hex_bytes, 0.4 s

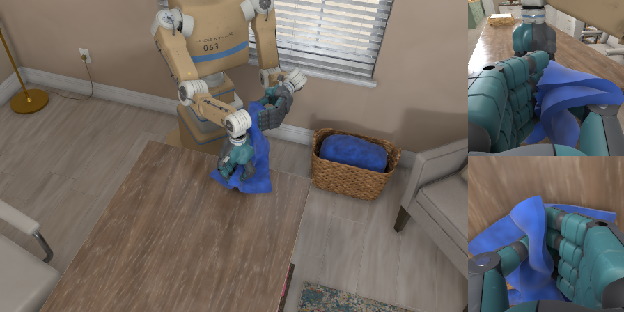R 14 1320 1132, -1 100 -3, -84 1 55, 4, tips 0 -26 180, 43 4 183, 14 4 183, -14 4 183, -43 4 183. L 108 1198 1313, -59 14 -80, -80 -1 59, 0, tips 0 17 181, 43 -6 183, 14 -7 183, -14 -7 183, -43 -6 183. Camera 2145, 0 73 68, 100 0 0

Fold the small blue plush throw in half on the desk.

A6E8235629AC91788BFF680080080080080080080080080080080080080080080082D70892D82B7E3834FFF800800800800800800800800800800800800800800800
